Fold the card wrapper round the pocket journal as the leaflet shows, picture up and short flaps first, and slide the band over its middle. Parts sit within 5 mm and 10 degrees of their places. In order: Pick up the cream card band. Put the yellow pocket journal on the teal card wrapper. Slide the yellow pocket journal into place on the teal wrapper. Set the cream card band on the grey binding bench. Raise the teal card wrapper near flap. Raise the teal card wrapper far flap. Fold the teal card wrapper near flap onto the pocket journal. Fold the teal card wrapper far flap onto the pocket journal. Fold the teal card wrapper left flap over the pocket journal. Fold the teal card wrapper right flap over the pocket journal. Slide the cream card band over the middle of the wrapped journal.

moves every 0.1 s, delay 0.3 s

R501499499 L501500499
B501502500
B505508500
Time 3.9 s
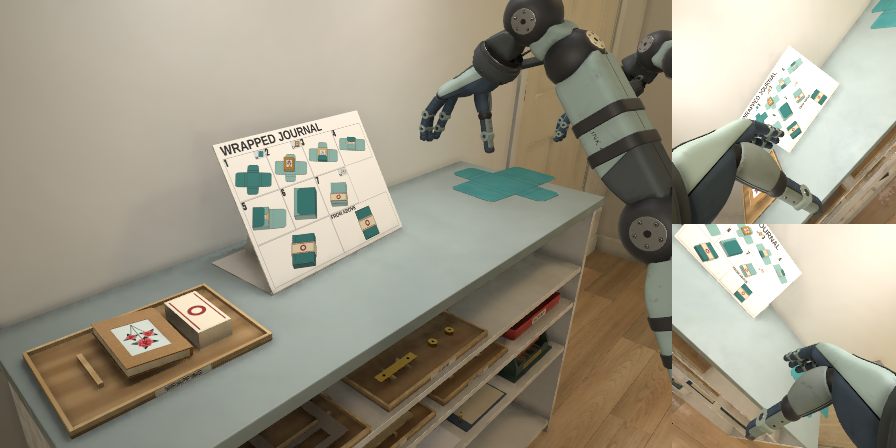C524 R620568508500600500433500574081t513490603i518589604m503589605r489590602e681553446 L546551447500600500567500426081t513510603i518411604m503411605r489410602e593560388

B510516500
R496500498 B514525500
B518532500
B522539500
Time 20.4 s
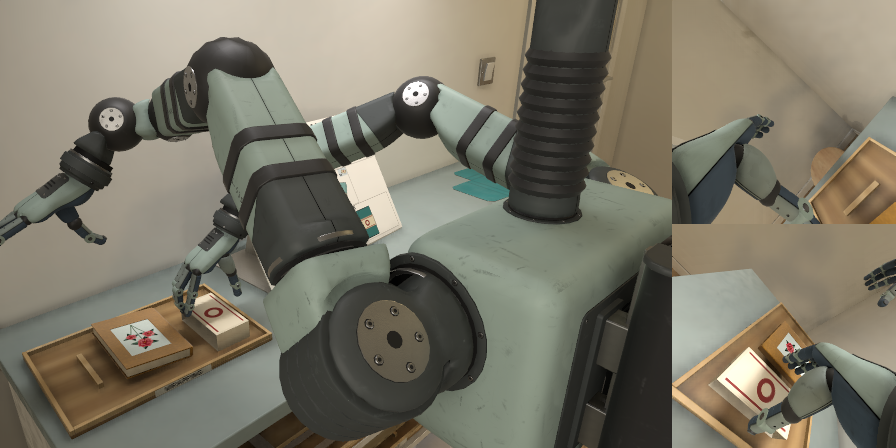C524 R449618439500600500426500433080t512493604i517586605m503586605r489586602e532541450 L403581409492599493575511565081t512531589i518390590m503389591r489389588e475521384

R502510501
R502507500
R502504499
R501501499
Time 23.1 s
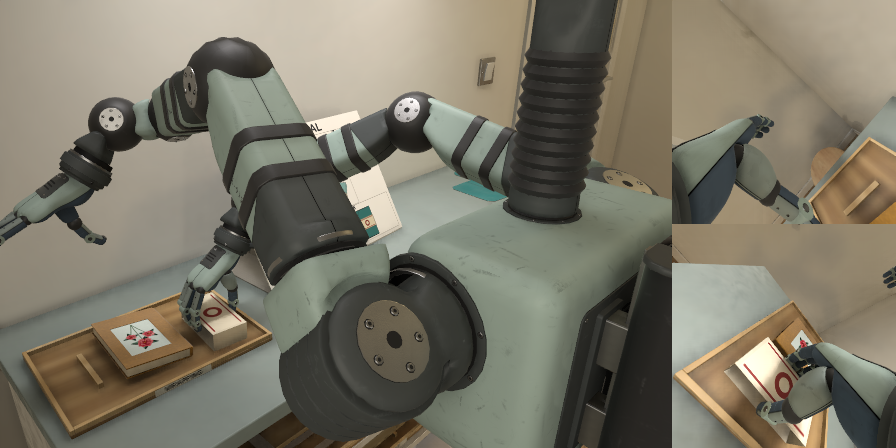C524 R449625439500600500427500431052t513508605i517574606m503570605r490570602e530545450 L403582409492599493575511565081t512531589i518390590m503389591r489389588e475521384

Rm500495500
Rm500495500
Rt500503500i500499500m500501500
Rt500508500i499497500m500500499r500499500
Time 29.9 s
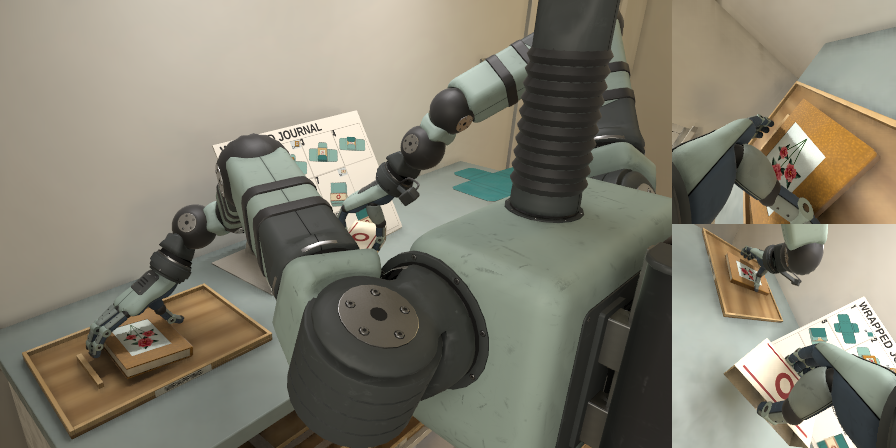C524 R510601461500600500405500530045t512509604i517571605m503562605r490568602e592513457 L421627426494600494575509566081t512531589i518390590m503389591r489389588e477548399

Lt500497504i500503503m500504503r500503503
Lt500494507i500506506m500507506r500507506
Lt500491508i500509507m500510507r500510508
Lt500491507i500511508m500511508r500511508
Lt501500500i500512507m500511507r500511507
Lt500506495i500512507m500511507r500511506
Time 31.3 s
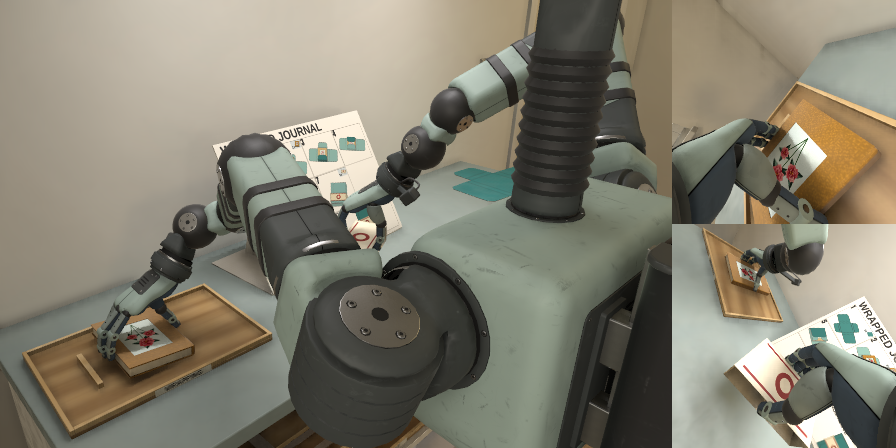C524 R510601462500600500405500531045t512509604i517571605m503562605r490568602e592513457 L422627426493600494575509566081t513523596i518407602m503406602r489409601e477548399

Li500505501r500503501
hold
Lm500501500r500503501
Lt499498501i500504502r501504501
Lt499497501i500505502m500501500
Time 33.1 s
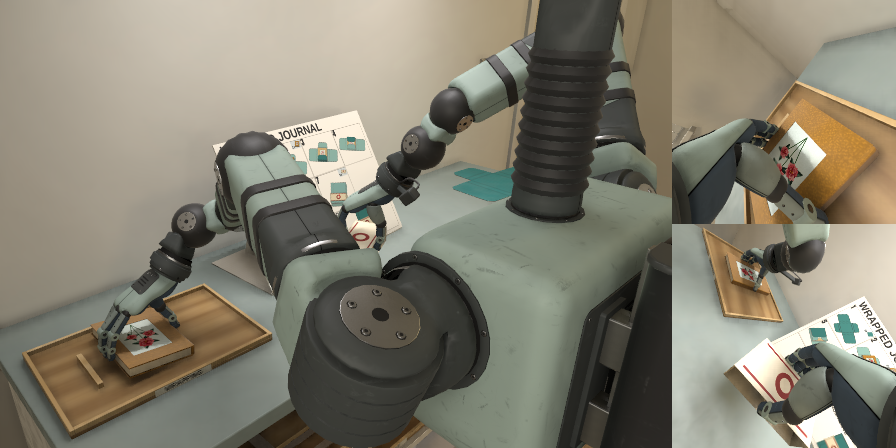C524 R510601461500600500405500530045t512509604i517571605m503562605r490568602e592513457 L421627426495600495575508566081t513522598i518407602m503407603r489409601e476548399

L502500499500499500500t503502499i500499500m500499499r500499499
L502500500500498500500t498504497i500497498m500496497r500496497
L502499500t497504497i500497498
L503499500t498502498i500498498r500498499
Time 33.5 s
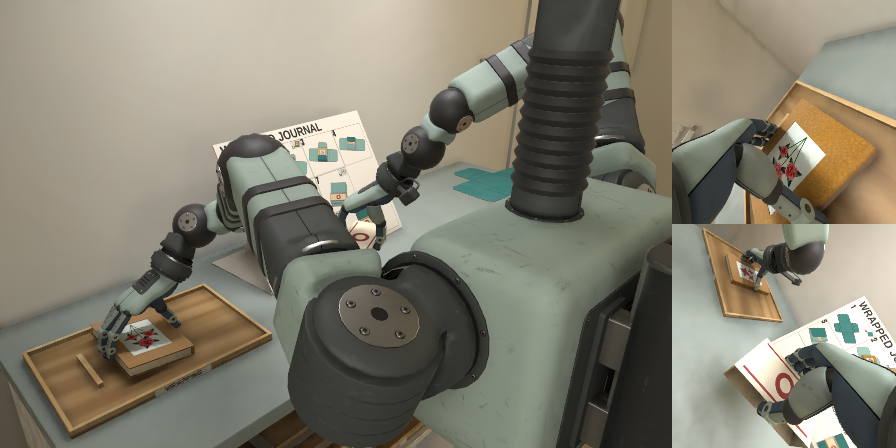C524 R510601462500600500405500530045t512509604i517571605m503562605r490568602e592513457 L422627426494600494574508567081t513523597i518405600m503406602r490406601e477548399

L502499499500499500500t501499500m500499500
Lt502498501
hold
hold
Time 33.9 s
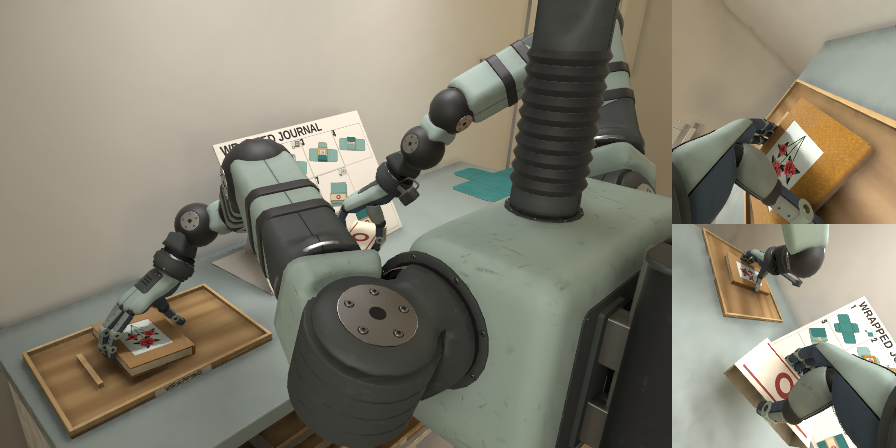C524 R510601461500600500405500530045t513509604i517571605m503562605r490567602e592513457 L423627427494600494573508568081t512527594i518402598m503402599r489403598e478550400

Li500501501
hold
Lt499497502i500499500m500501502r500504502
Lt499493504i500502502m500504504r500507503
Lt500491505i500506504m500508505r500502501
Rt499506500i501498500r500499500 Lt500491505i500509506m500510504
Lt500498501i500505503m500501500r500502500
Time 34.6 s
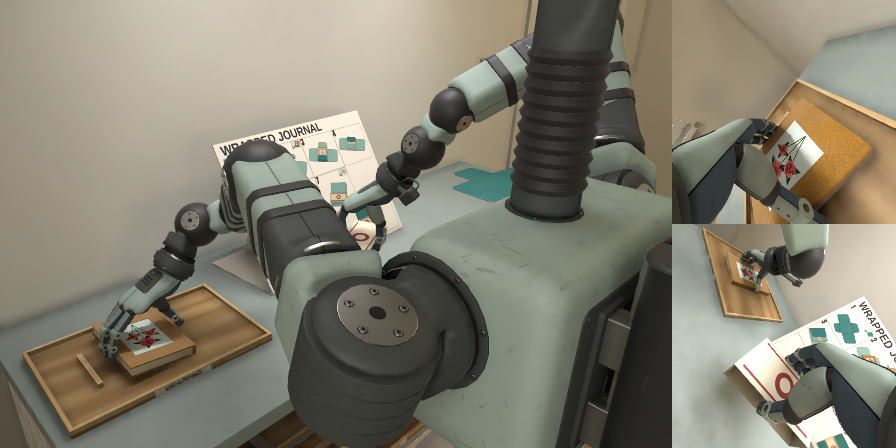C524 R510601461500600500405500530045t513509604i517571605m503562605r490567602e592513457 L423627427495600494572508568081t513523596i518402598m503402600r489404599e478550400

Lt500489504i500505501m500503500r500503501
Lt500479506i499510502m500506500r500503501
Lt500475507i499513503m500508501r500503501
Lm500509501r500504501
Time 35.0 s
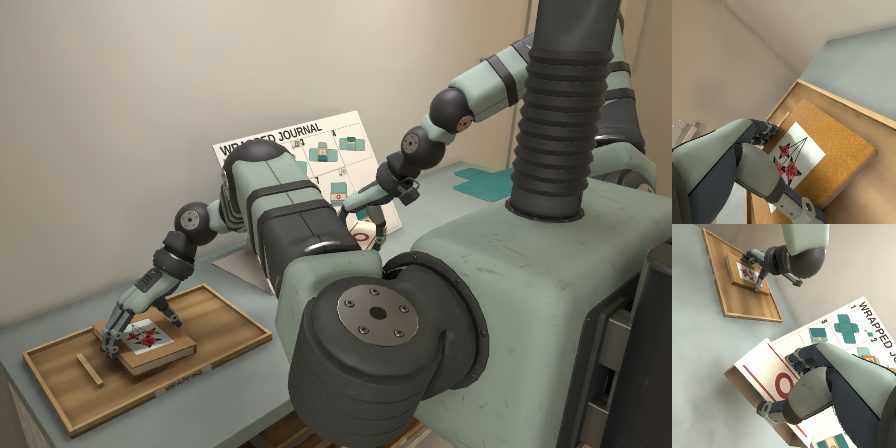C524 R510601461500600500405500530045t512509604i518571605m503562605r490567602e592513457 L423627427494600494572508568081t513521598i518404601m503406604r489406600e478550400

Lt500475506i500514504m500511502r500505502
hold
Li500513504
hold
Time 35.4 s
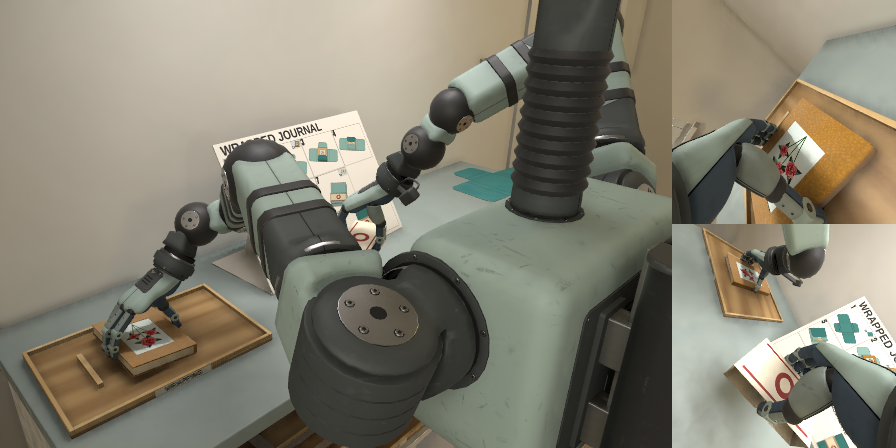C524 R510601461500600500405500530045t512509604i518571605m503562605r490567602e592513457 L423627427495600494573508568081t513519599i518405600m503406603r489406600e478550400

L500500498
hold
L500499498
L500497498
L500496498t499476505r501506502
L500494498501500501500
L500493497
L500493497t497477505
L501494497
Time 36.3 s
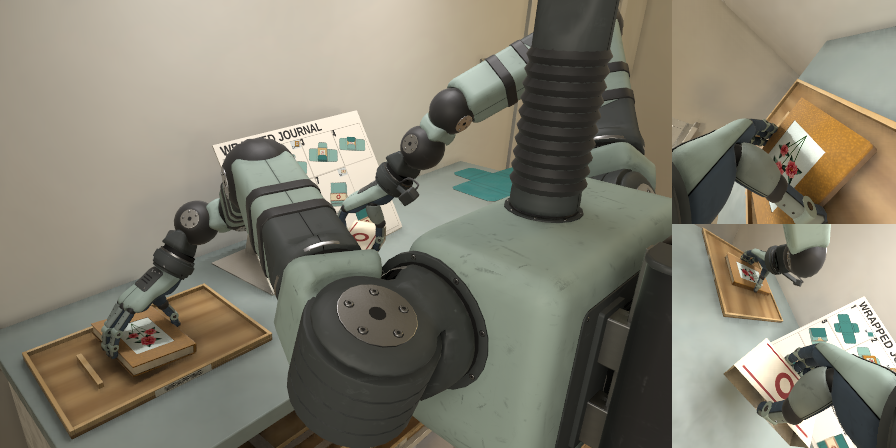C524 R510601462500600500405500530045t512509604i518571605m503562605r490567602e592513457 L423626427495600494573508568081t514518599i518405600m503405603r489406600e478550400

L501493498501500500500
L501494498501500499500
L501494497501500499500
L500494496501500499500
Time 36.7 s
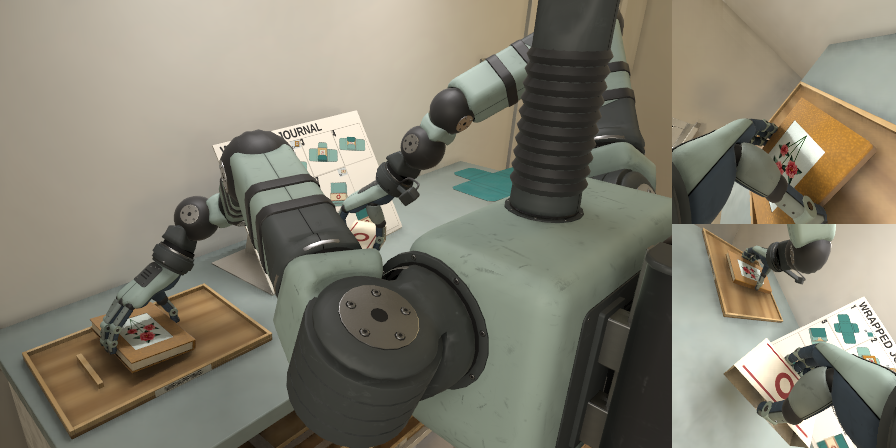C524 R510601461500600500405500530045t512509604i518571605m503562605r490567602e592513457 L423623427494600495573508568081t513518599i518405600m503405603r490406600e478547399

L500493497502500499500
L501493497502500498500t496478505m501512502r500507502
L501494497
Rt501506500i499498500 L501495498501500499500
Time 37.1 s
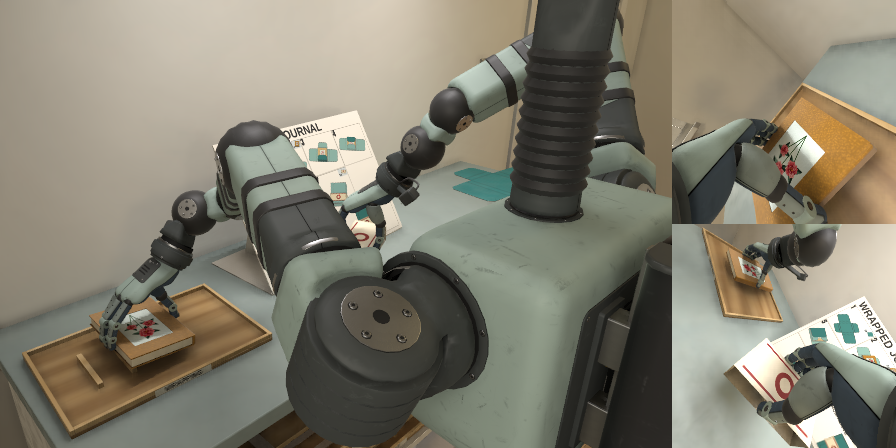C524 R510601461500600500405500530045t512509604i518571605m503562605r490567602e592513457 L423621427496600496573506568081t513518599i518405600m503405603r490406600e477544398

L501497498
L501498498
hold
hold
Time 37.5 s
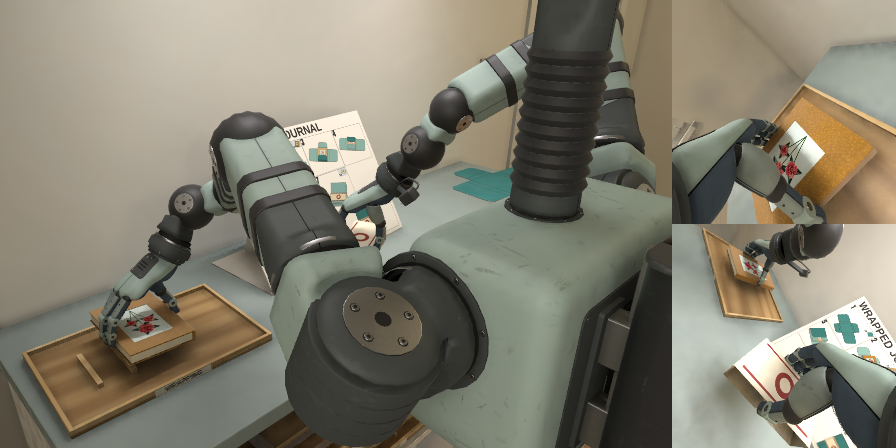C524 R510601461500600500405500530045t513509604i518571605m503562605r490567602e592513457 L423620427497600498573503569081t513518599i518405600m504406603r489406600e476541397

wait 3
L501498498500502500500
R501499499500501500500 L502498498500504500500
R501499500 L502498496500507499500
R501499500500502500500 L503497495500510499500
R501499499500503500500 L505497494501513500500
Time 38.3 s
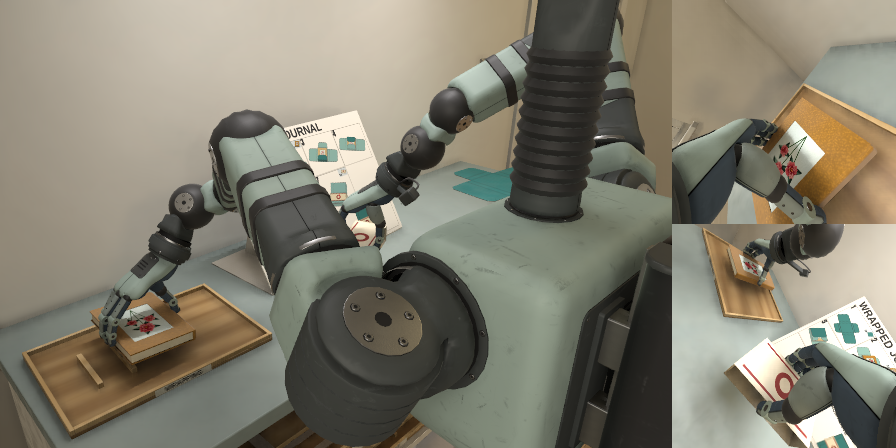C524 R510601461500600500405500530045t513509604i517571605m503562605r490567602e592513457 L423619427498600498574503568081t512518599i518405600m504406603r489406600e476541396

R501499499500503500500t499506500r500499500 L506497494501515500500
R501499500500503500500 L506497494500516499500
R501500501501503500500 L506497494500517499500
R502500501501503500500 L506498494500516499500t497479505m500512502r501507502
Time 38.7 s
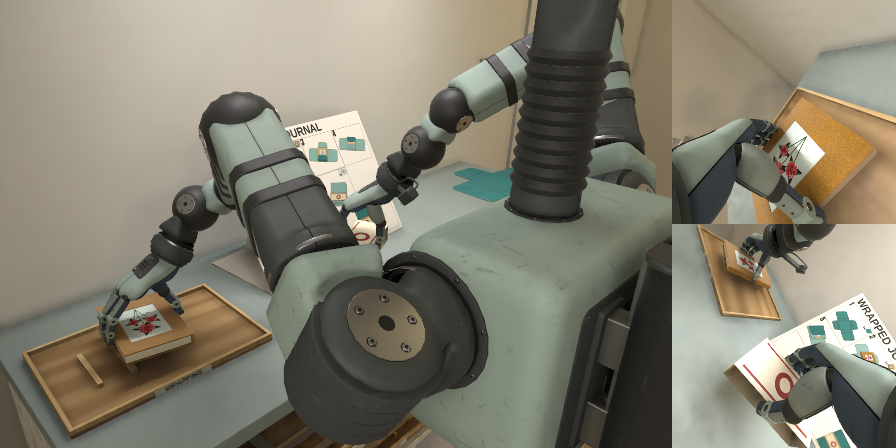C524 R510601462500600500406500533045t513509604i517571605m503562605r490567602e592513457 L425619426498600499582503557081t512518599i518405600m504406603r489406600e474534393

R502500500500503500500 L505497494500516499500
R501500500500503500500 L506497495501516499500
R501500501500503500500 L506497495501516499500
R501500501500503500500 L506498495500516500500
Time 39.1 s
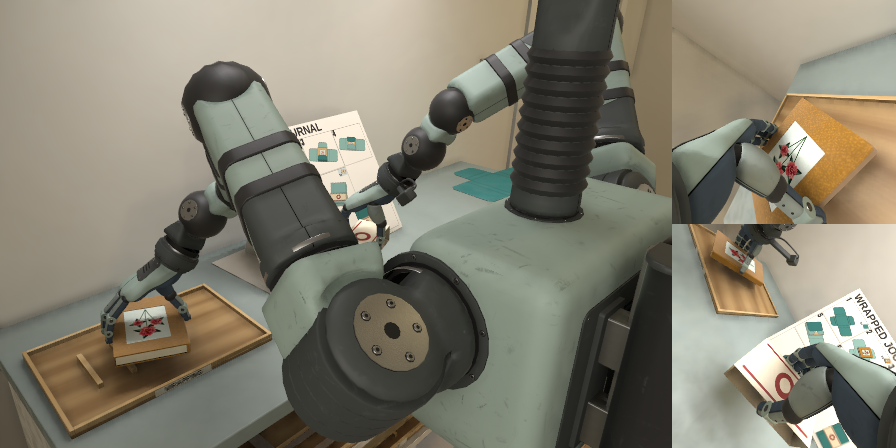C524 R511601463500600500408500538045t512509605i517571605m503562605r490566602e591512457 L428618423499600499595501532081t512518599i518405600m503406603r490406600e472525386

L506497495500516500500
R502500500500503500500 L507497495500516499500
R502500500500503500500 L506498495500516499500
R502499500501503500500 L506499495500516500500
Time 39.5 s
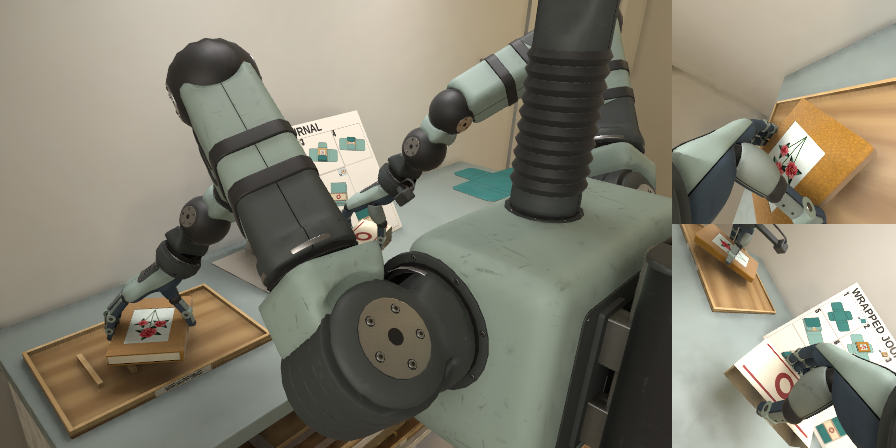C524 R511601463500600500409500542045t512509605i517571605m503562605r490566602e591512456 L430618422499600500599501512081t512518599i518405600m503406603r490406600e471520382

R502499501501503500500 L506499495501515500500
R502499501500503500500 L506498495501516500500
R502500501500503500500 L505498494500516500500
R502500501500503501500 L506499495500516500500
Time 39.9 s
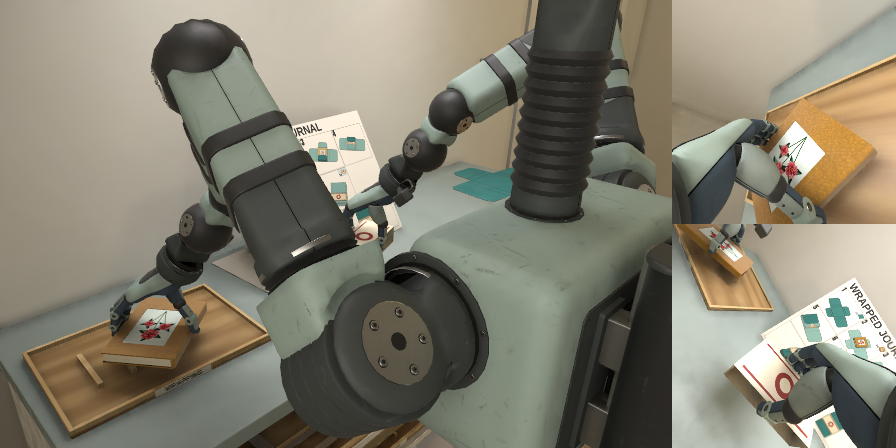C524 R512602464500600500411500546045t512509605i517571605m503562605r490566602e590511456 L433617420500600500599500484081t512518599i518405600m503406603r490406600e469515375

R502500500500503500500 L506499496500516499500
R502500500500503500500 L507498496500516500500t498480505i500513504r500508502
R501499500500503500500 L506498496500516500500
R502500501500503500500 L506498495500516500500
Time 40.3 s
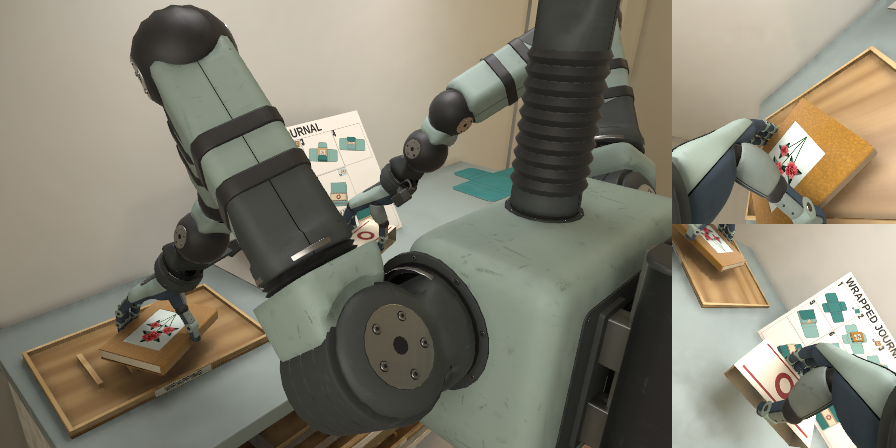C524 R512602465500600500413500550045t512509605i517571605m503562605r490566602e590511456 L435617419500600500592500461081t512518599i518405600m503406603r490406600e466513369

R501500501500503500500 L506498496500516500500
R501500501500503500500 L507499496500516500500
R501500501 L506499495501516500500
R502500501500502500500 L506498495501516499500
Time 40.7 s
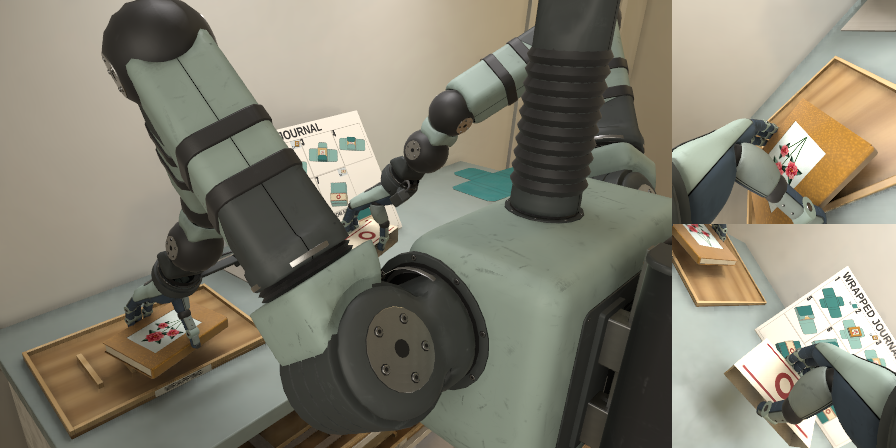C524 R513602466500600500415500553045t512509605i517571605m503562605r490566602e590511455 L437617417500600500582500443081t512519599i518406601m503406603r489407600e464511364

R502500500500503500500 L506498495500516499500
R502500500501503500500 L506498495500516500500
R502500500501503500500 L506499496500516500500
R502499501500503500500 L507499496500516500500
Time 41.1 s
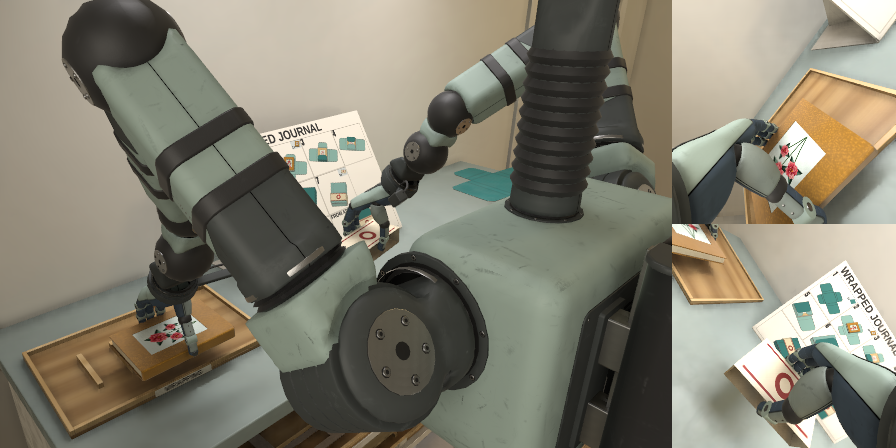C524 R513602467500600499417500556045t512509605i517571605m503562605r490566602e589510455 L440617416500600500566500425081t513519599i518406601m503406603r489407600e459511356

R502499501500503500500 L507498496500516500500
R502500501500503500500 L506499496500516500500
R502500500500503500500 L506499496500516500500
R502500501500503500500 L506499497500516500500
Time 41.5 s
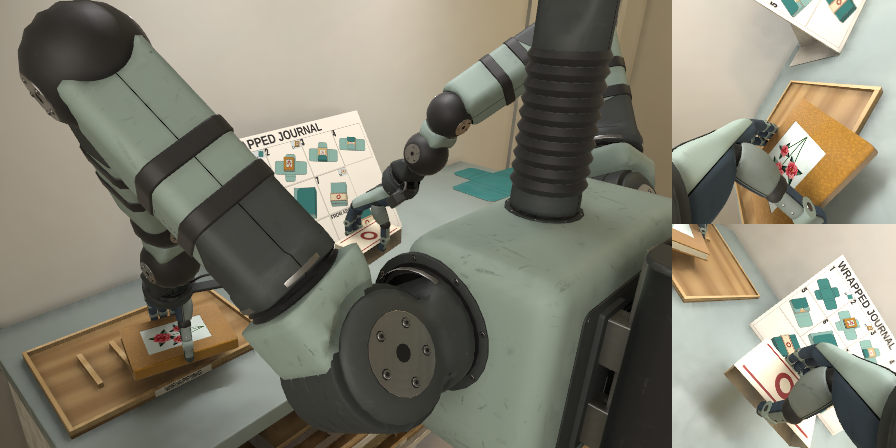C524 R514602467500600500420500560045t512509605i517571605m503562605r490566602e588510454 L443617414500600500543500410081t513519599i518406601m503406603r489407600e455512348

R502500501500503500500 L505498498500516500500t497481505i500512504
R502500501500503501500 L504499498500516500500
R502500501500503500500 L504499498500516500500
R503500501500503500500 L503499499500516500500
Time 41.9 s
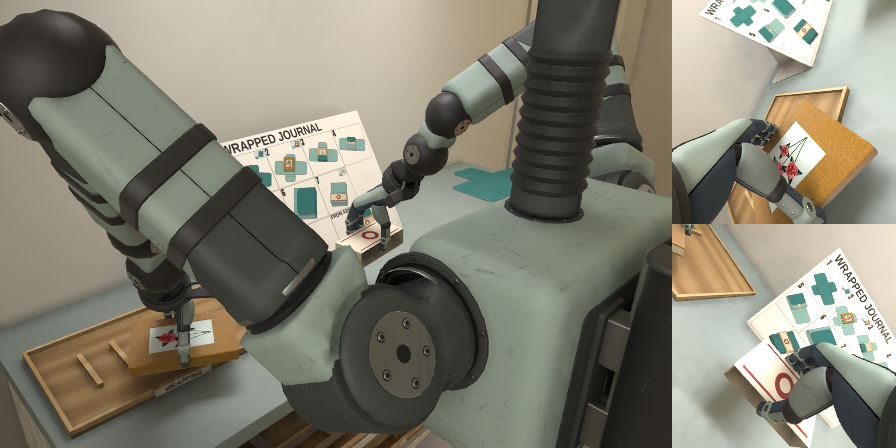C524 R514603468500600500423500563045t512509605i517571605m503562605r490566602e587509454 L445617413500600500523500403081t513519599i518406601m503406603r489407600e452514344

R502500501500503500500 L503498499500516500500e493507496
R502500501500503500500t498506499 L503498499500516500500
R502500501500503500500 L504499499500516500500
R502500501500503500500 L503499499500516500500
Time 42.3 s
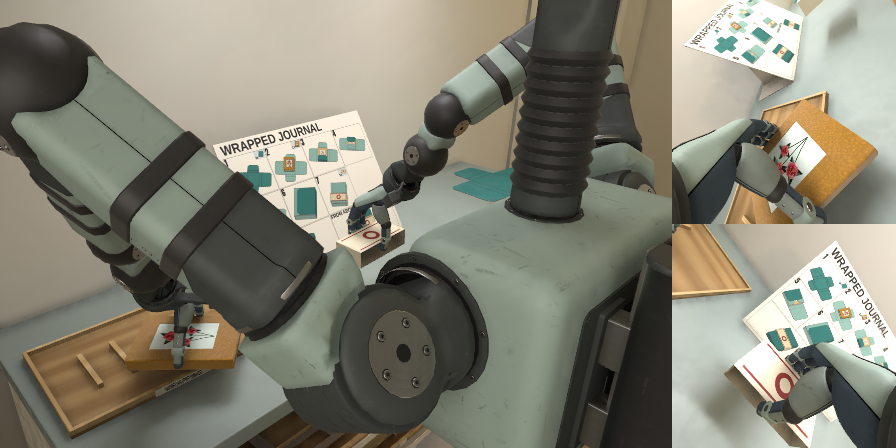C524 R515603469500600500426500567045t512509605i517571605m503562605r490566602e586509454 L446617413500600500499500400081t513519599i518406601m503406603r489407600e450516342

R503500501500503500500 L504499499500516500500
R503499501501503500500t501506500r500499500 L504499499501516500500
R502499501501503500500 L503499499500515500500
R502499501500502500500 L503498499500514499500
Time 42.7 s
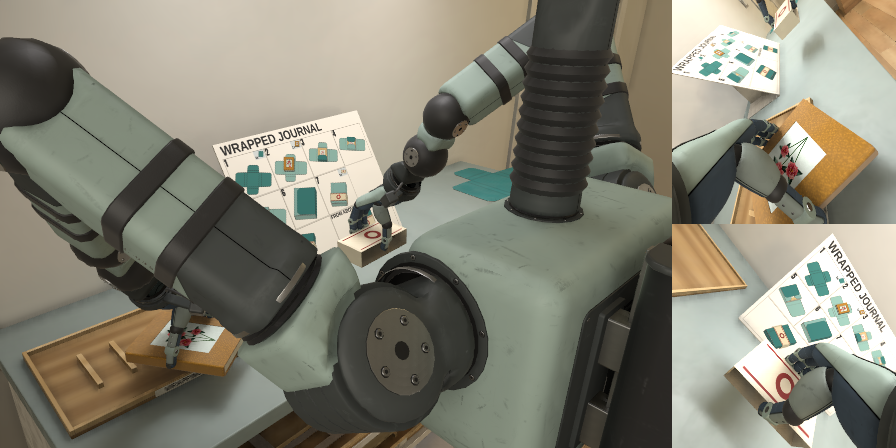C524 R515603469500600499429500570045t511509604i517571605m503562605r490566602e585508453 L447617413500600500476500403081t513519599i518406601m503406603r489407600e448518341

R502500501500502501500 L503498500500512500500
L503499500500509500500
R502500500500501500500 L502499499500506500500
R501499499
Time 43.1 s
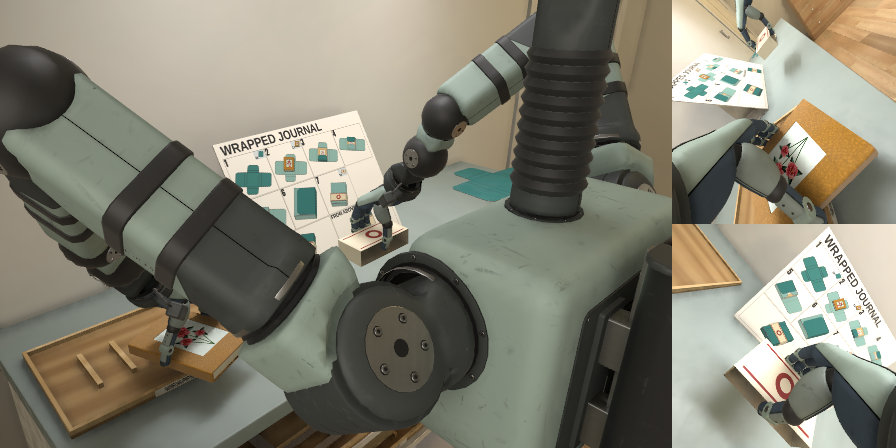C524 R516603470500600500432500573045t512510604i517571605m503562605r490566602e584508453 L448617412501600500452500412081t513519599i518406601m503406603r489407600e447519343

hold
hold
hold
hold
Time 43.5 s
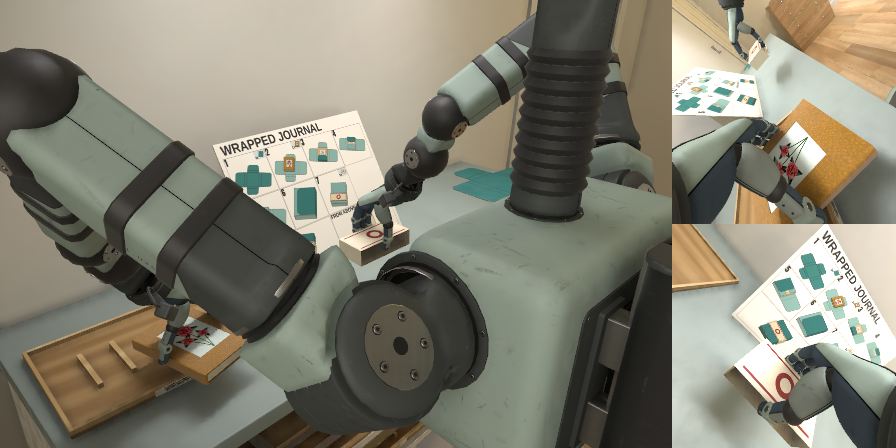C524 R516604470500600500433500574045t512510604i517571605m503562605r490566602e584508453 L448617413500600500446500416081t513519599i518406601m503406603r489407600e447520344

hold
R502499500 L501499500t497482505i500511504r500508503
L502499501
R502500500
L501498500m500511502r501509503
hold
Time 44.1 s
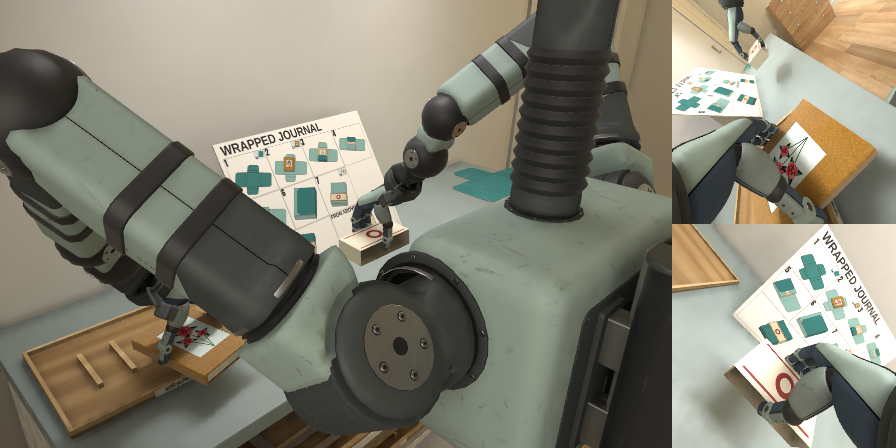C524 R516603470500600500433500574045t512510604i517571605m503562605r490566602e584508453 L448617413500600500446500416081t512519599i518406601m503407603r489407600e447520344

hold
Rt501506500 Lr500510503 B500499500
B500496500
B500491500
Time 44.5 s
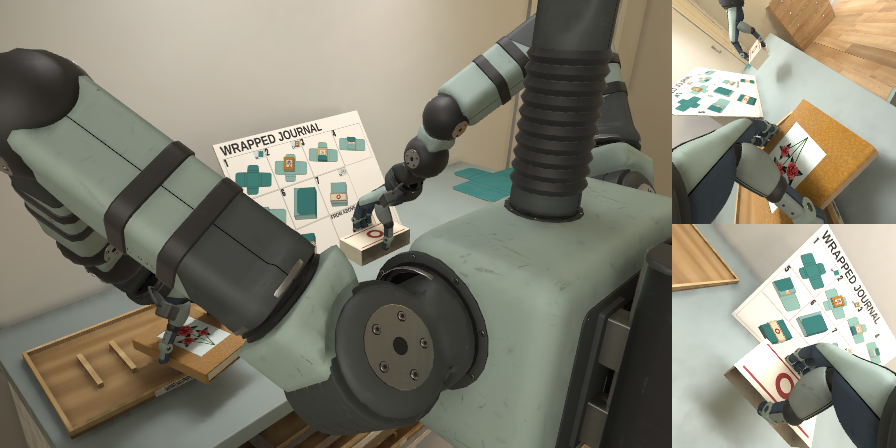C524 R516604471500600500433500574045t512510604i517571605m503562605r490566602e584508453 L449617413500600500446500416081t512520599i518406601m503407604r489407601e447520344

B500485500
B500480500
B501475500
B501471500
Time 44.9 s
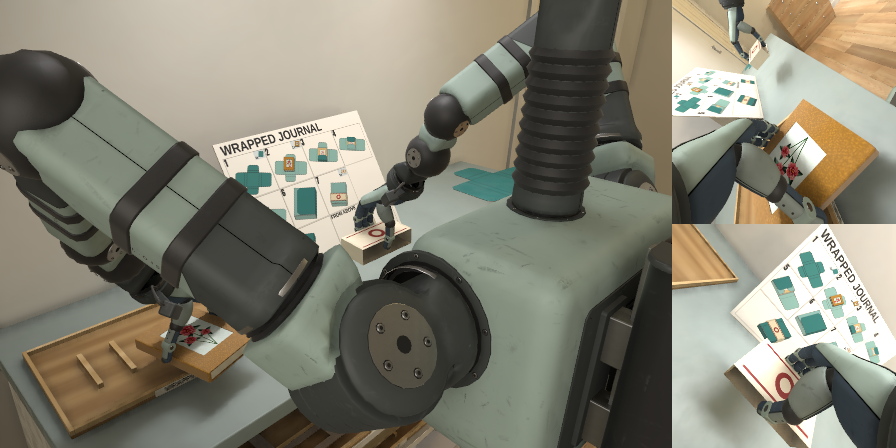C524 R518603473500600500433500574044t513510604i517571605m503562605r490566602e587508455 L451617415501600500446500416081t513520599i518406601m503407604r489408601e450520347

B500466500
B500462500
B501457500
B501453500
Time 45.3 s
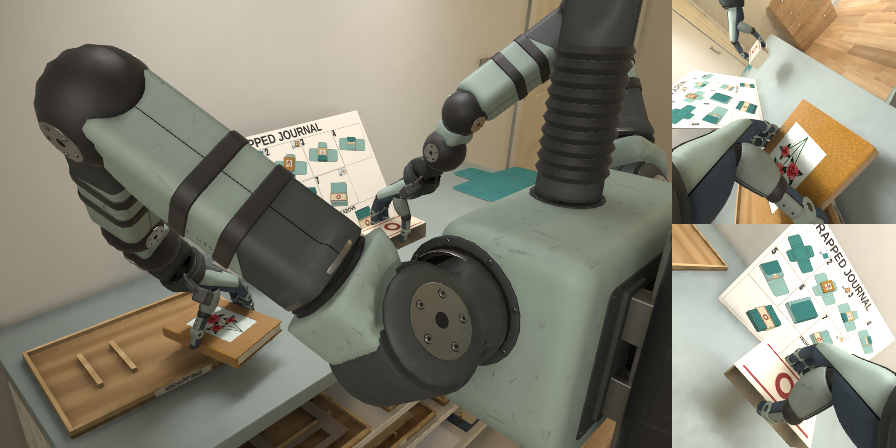C524 R526604480500600500433500574044t513510604i517571605m503562605r490566602e593508461 L458617422500600500446500416081t513520599i518406601m503407604r489408601e456520353

B501449500
B501446500
Lt496481505i500510503r501510503 B501443500
R501499499 B501440500
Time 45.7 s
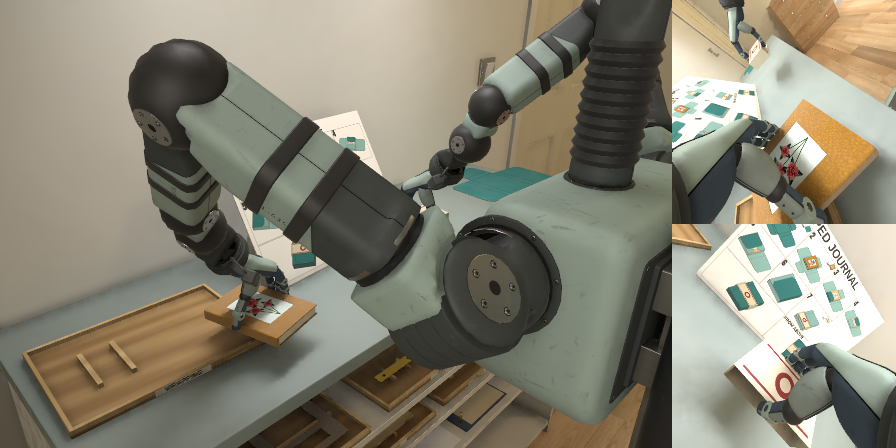C524 R540603493500600500433500574044t513510604i517571605m503562605r490566602e606508473 L472617435501600500446500416081t513520599i518406601m503407604r489408601e469520365

B501437500
B501434500
B501433500
B501430500
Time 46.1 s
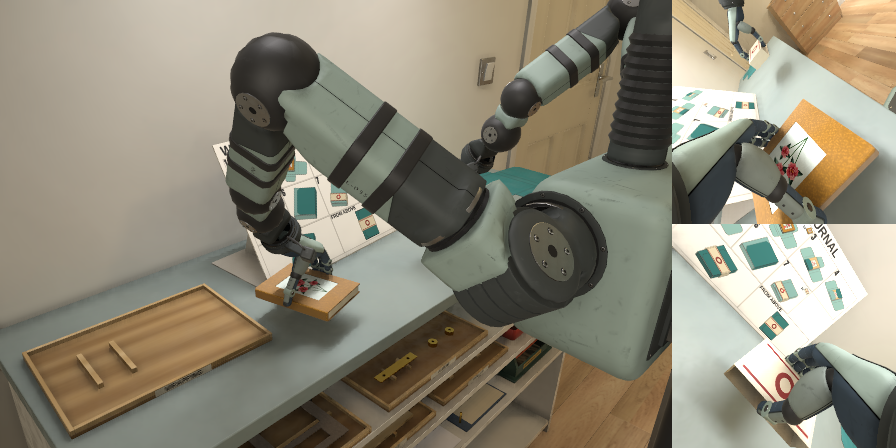C524 R558603510500600500433500574044t513510604i517571605m503562605r490566602e624508490 L490617452500600500446500416081t512520599i518406601m503407604r489408602e487520381

B501428500
B501427501
B501427500
B501427500
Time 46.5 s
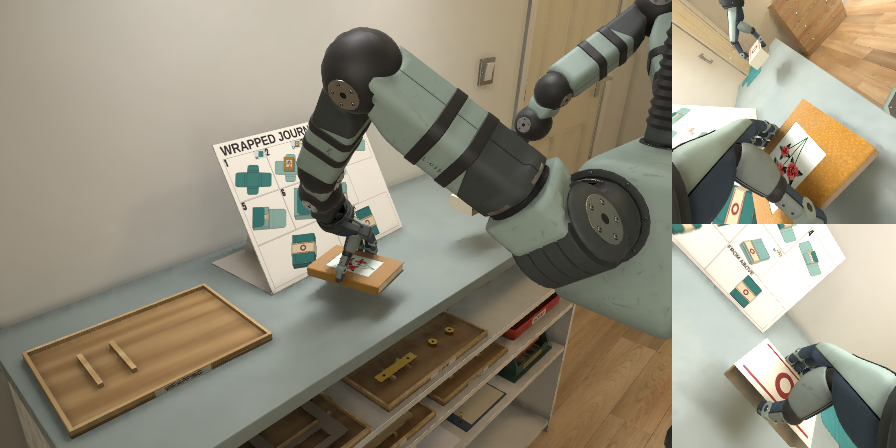C524 R580603530500600500433500574044t513510604i517571605m503562605r490566602e645508510 L512617472501600500446500416081t512520599i518406601m503407604r489408602e508520401

B501427500
B501426500
B501426500
B501428500
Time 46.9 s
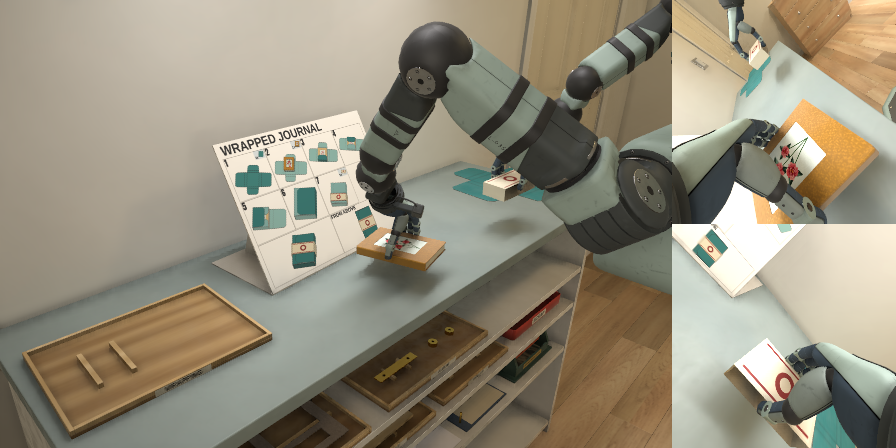C524 R603604551500600500433500574044t513510604i517571605m503562605r490566602e668508531 L535617494500600500446500416081t512520599i518406601m503407604r489408602e531520422

B501430500
B501430500
B502432501
B502435501
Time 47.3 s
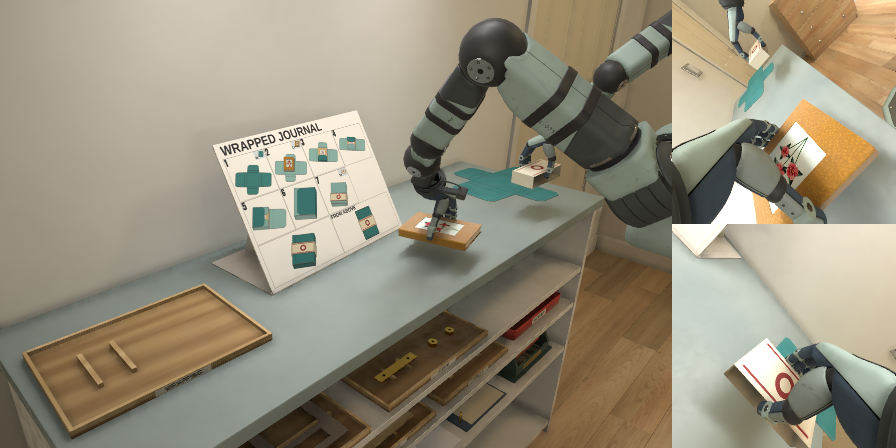C524 R626604573500600500433500574044t513510604i517571605m503562605r490566602e691508552 L558617515500600500446500416081t512520599i518406601m503407604r489408602e554520444

B501437500
B500440500
B501443500
B501447500
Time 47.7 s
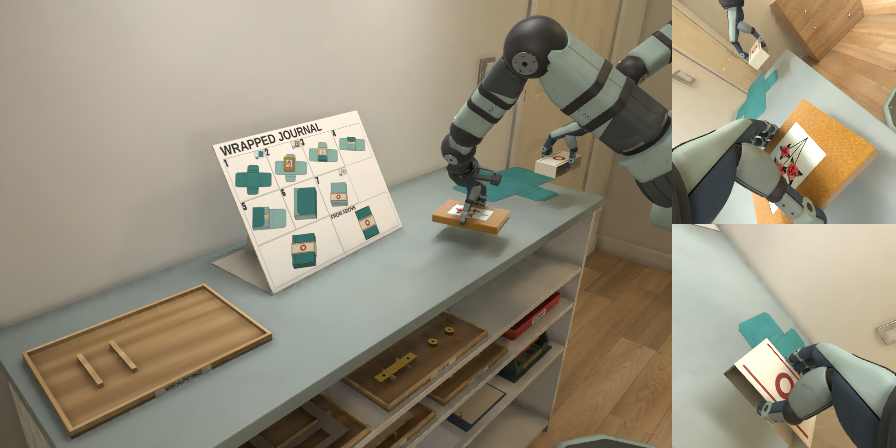C524 R646604593500600500433500574044t513510604i517571605m503562605r490566602e712508573 L579617535500600500446500416081t512520599i518406601m503407604r489408602e575520464

B501451500
B500455500
B500458500
B501463500
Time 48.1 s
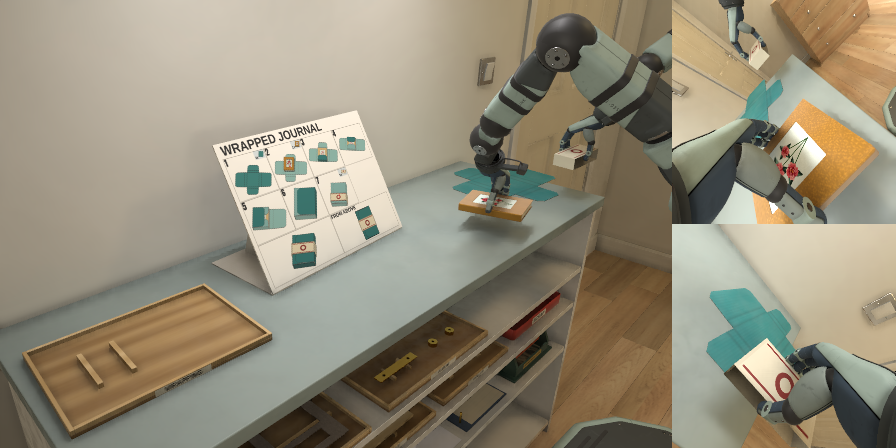C524 R664604609500600500433500574044t513510604i517571605m503562605r490566602e730508589 L597617551500600500446500416081t512520599i518406601m503407604r489408602e593520481

B501468500
Lt497480505i500509503m501510502r501511503 B500472500
B500477500
B500482500
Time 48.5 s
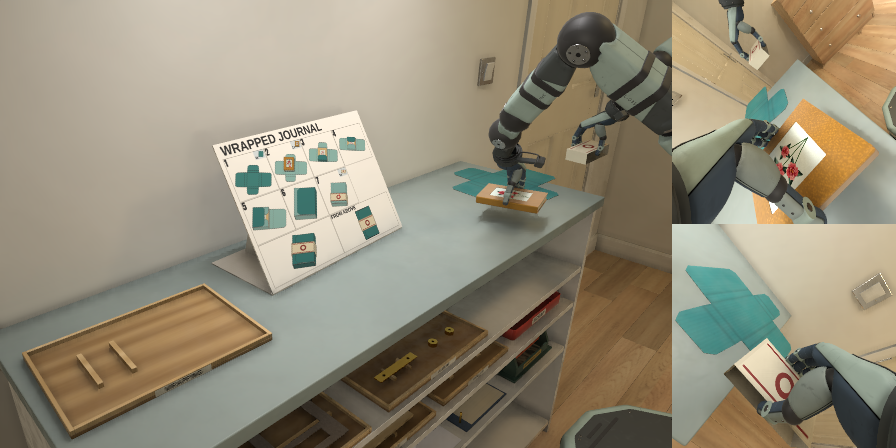C524 R677603621499600500433500574044t513510604i517571605m503562605r490566602e743508602 L609617563500600500446500416081t512520599i518406601m503407604r489408602e607520493

B500487500
Rt499506500i501499500r499499500 B500491500
hold
hold
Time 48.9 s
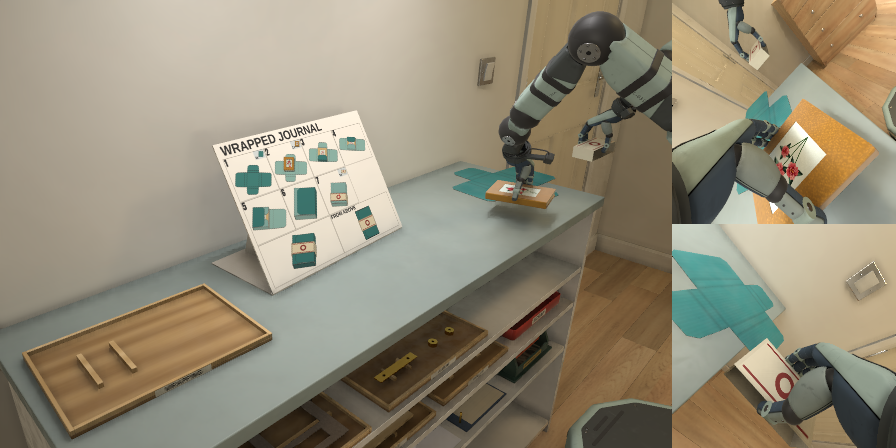C524 R684604627500600500433500574044t513510604i517571605m503562605r490566602e751508609 L616617569500600500446500416081t512520599i518406601m503407604r489408602e614520500

hold
hold
hold
hold
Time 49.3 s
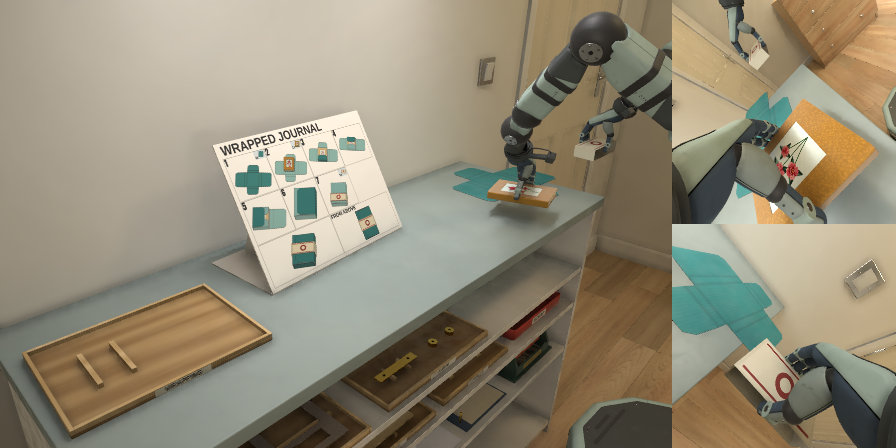C524 R684603628500600500433500574045t512509604i518571605m503562605r489566602e753508610 L617617570500600500446500416081t512520599i518406601m503407604r489408602e616520501

L502499502
L502499505500501500500
L502500510500502500500
L503500515500503500500
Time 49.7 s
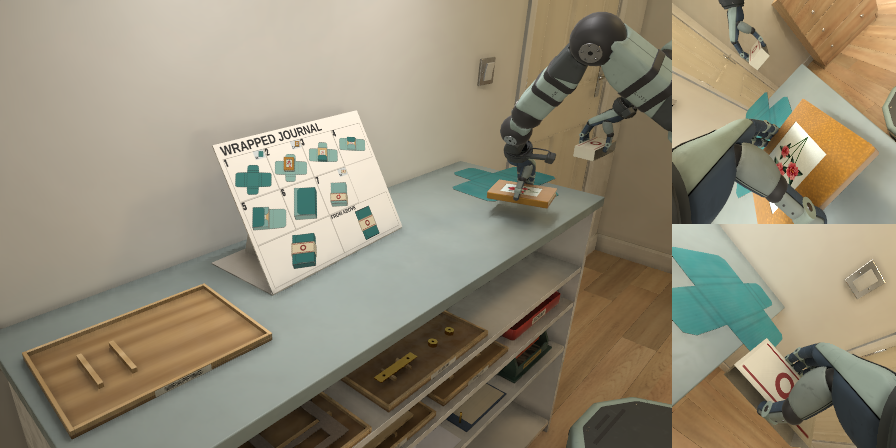C524 R684603628500600500433500574045t512509604i518571605m503562605r489566602e753508610 L617617570500600500446500416081t512520599i518406601m503407604r489408602e616520501

L503501519500503500500
L503501521500504500500
L504502523500504501500
L504501523501504501500
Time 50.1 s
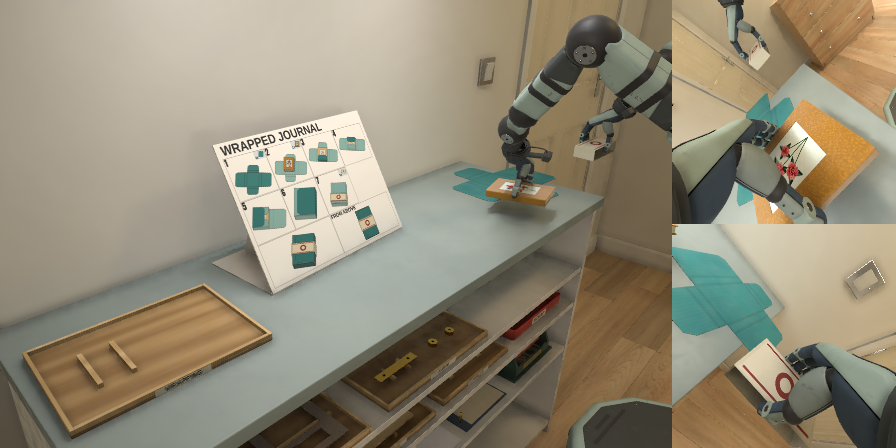C524 R684603628500600500433500574045t512509604i518571605m503562605r489566602e753508610 L618617576501600500443500418081t512520599i518406601m503407604r489408602e616522507

L504501523501504500500
L504501523500504500500
L504500523500504500500
L504499523501503500500
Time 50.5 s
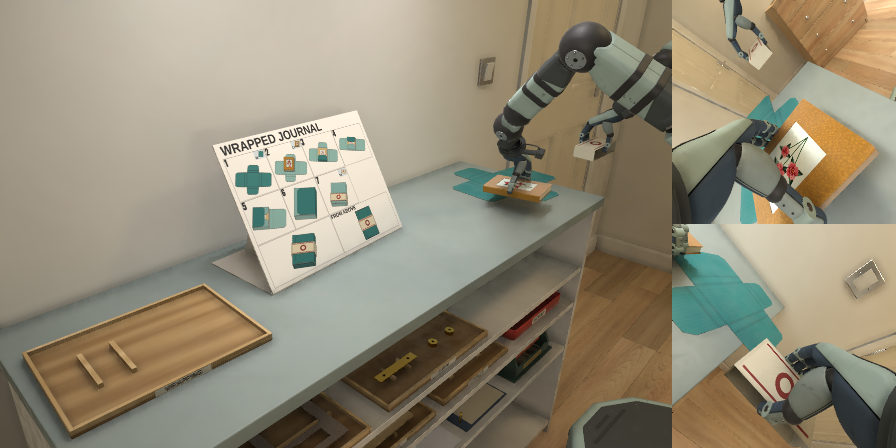C524 R684604628500600500433500574045t512509604i518571605m503562605r489566602e753508610 L619618585500600500439500421081t512520599i518406601m503407604r489408602e616524514

L504500523501503500500
L504500522500504501500
L504501522500504501500
L505501523501504500500
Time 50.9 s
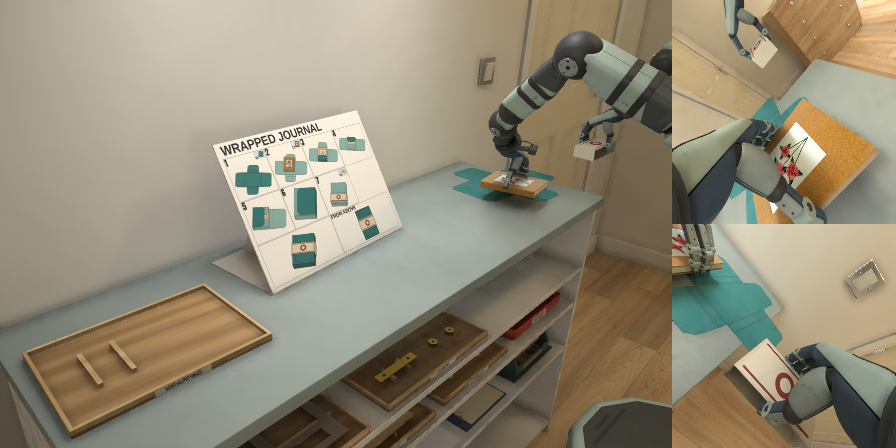C524 R684604628500600500433500574045t512509604i518571605m503562605r489566602e753508610 L620619597500600500434501425081t512520599i518406601m503407604r489408602e618530524

L504501523500504500500
L503501523500504500500
Rt500506500i499498500r501499500 L503501522501504500500
L503502521501504500500
